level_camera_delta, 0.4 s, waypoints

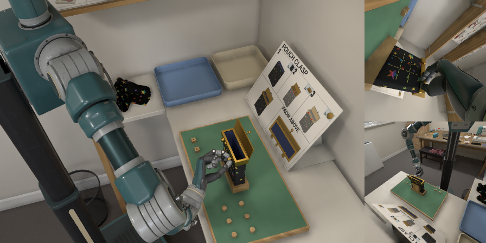R 66 892 677, 93 -8 35, -36 -26 90, 3, tips 14 39 123, 24 55 125, 5 60 124, -10 43 56, -22 41 51. Base. Camera 1066, -6 72 69, 100 9 0

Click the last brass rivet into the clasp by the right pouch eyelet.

R503500500500500500497t500508497i499497499m500495498r500500500l500500500
